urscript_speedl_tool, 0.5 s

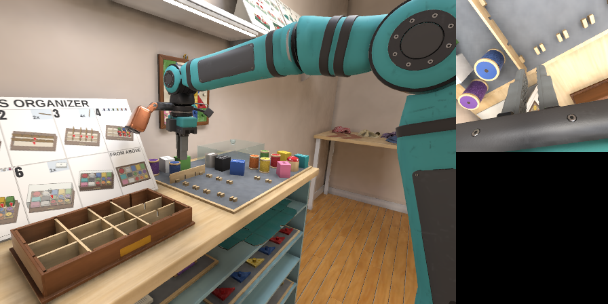R -136 183 726, 0 100 0, 56 0 -83, 14. Camera 1136, 1 22 97, 100 -4 0

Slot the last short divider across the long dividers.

speedl(in_tool([0.072, -0.056, 0.027, 0.01, 0.00, -0.41]), a=5)
rq_move(222)
